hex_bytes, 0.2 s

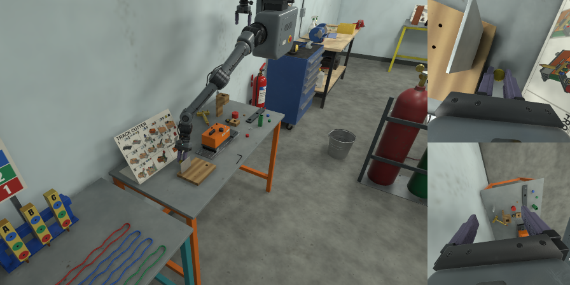R 216 437 2211, 0 100 0, 84 0 -55, 94. L -211 1042 1312, -16 91 -38, -92 0 39, 24. Base. Camera 1079, -1 57 82, 100 1 0

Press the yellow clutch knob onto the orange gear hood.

8008008008008008000008A380D690800800800FEA800800800
